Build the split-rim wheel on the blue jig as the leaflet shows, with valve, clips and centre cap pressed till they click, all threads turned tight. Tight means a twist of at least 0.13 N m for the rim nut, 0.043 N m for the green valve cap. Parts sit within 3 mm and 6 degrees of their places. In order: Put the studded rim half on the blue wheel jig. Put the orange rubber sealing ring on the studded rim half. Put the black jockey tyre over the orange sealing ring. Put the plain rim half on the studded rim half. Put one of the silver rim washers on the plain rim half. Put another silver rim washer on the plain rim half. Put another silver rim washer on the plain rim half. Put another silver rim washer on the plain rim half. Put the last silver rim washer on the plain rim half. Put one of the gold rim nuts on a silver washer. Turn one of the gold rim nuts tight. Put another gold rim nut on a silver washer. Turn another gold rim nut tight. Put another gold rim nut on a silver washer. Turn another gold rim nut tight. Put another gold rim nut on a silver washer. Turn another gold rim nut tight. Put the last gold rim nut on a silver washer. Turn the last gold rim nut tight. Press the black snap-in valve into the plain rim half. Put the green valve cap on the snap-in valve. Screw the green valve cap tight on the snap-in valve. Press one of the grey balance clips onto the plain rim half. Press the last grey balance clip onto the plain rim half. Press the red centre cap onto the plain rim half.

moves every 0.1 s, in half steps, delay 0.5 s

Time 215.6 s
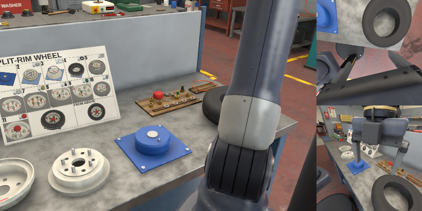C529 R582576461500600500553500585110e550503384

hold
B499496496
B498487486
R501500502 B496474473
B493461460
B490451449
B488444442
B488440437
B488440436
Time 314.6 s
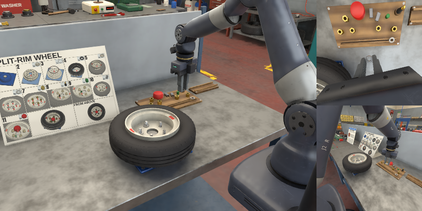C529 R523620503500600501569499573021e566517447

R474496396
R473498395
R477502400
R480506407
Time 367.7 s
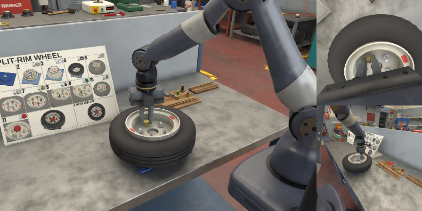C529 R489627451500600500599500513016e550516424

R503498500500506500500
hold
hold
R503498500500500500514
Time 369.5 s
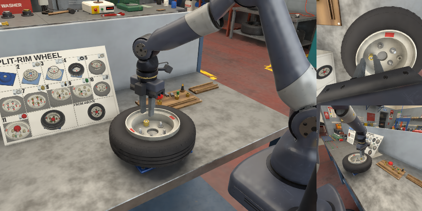C529 R490618455500600499582500443024e553513423

R514504582501410502500
R514506582502408499497
R516506584502408499500
R516508584501408502500
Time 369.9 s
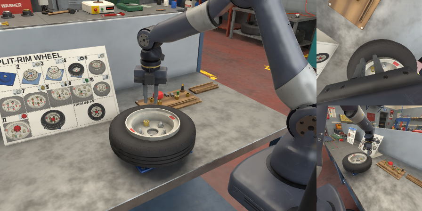C529 R492616471500600499600500499024e554515430

R514512582501410502508
R513520578500414500500
R513528573500420500500
R514540562501432502500
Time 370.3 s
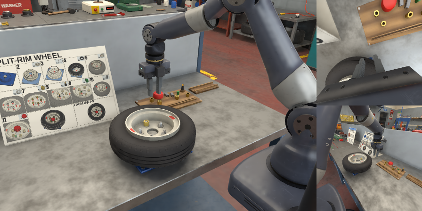C529 R495617489501600500578500563028e553519439

R513548548503446500500
R509546528503466500500
R504538512500486500500
R502522503500496500500
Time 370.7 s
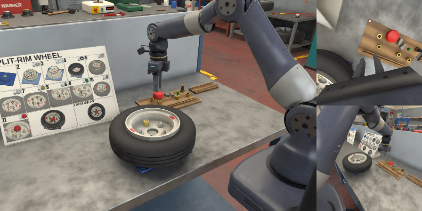C529 R498621506500600499523501597026e552527449

hold
R503500498
hold
R502498499
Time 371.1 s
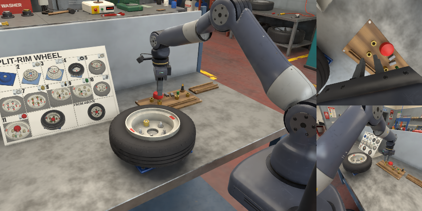C529 R500631515500600500489500599026e551535457

hold
hold
hold
hold
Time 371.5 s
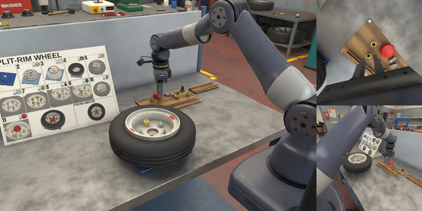C529 R500633515500600500488500599026e550537458

hold
R500498497
hold
R502498499
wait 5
R502510499
R500520497
R502522496
R502516496
R503514498
